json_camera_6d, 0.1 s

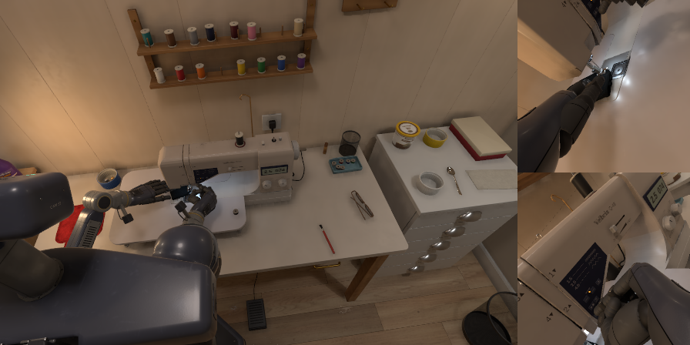R -222 52 1056, -46 -49 74, 88 -38 29, 0, tips 21 44 80, 18 48 124, 6 43 74, -10 40 66, -22 38 60. L -406 132 1123, 10 51 85, -68 66 -32, 29, tips 56 -104 74, 27 -144 97, 5 -153 103, -18 -145 98, -40 -123 85. Base. Camera 1749, -4 -64 -77
{"right": {"position": [-0.222, 0.052, 1.056], "rotation": [-0.145, -0.781, -0.607, 0.878, -0.384, 0.285], "gripper": 0.000, "thumb": [0.021, 0.044, 0.080], "index": [0.018, 0.048, 0.124], "middle": [0.006, 0.043, 0.074], "ring": [-0.010, 0.040, 0.066], "little": [-0.022, 0.038, 0.060]}, "left": {"position": [-0.406, 0.132, 1.123], "rotation": [0.726, 0.547, -0.417, -0.680, 0.660, -0.318], "gripper": 0.029, "thumb": [0.056, -0.104, 0.074], "index": [0.027, -0.144, 0.097], "middle": [0.005, -0.153, 0.103], "ring": [-0.018, -0.145, 0.098], "little": [-0.040, -0.123, 0.085]}, "base": [0.000, 0.000, 0.000]}

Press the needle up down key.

{"right": {"position": [-0.223, 0.052, 1.056], "rotation": [-0.145, -0.781, -0.607, 0.878, -0.384, 0.285], "gripper": 0.000, "thumb": [0.022, 0.044, 0.080], "index": [0.017, 0.048, 0.124], "middle": [0.006, 0.043, 0.074], "ring": [-0.010, 0.040, 0.067], "little": [-0.022, 0.039, 0.059]}, "left": {"position": [-0.417, 0.124, 1.131], "rotation": [0.657, 0.599, -0.458, -0.745, 0.609, -0.272], "gripper": 0.029, "thumb": [0.056, -0.104, 0.074], "index": [0.027, -0.144, 0.097], "middle": [0.005, -0.154, 0.101], "ring": [-0.018, -0.145, 0.098], "little": [-0.040, -0.122, 0.085]}, "base": [0.000, 0.000, 0.000]}
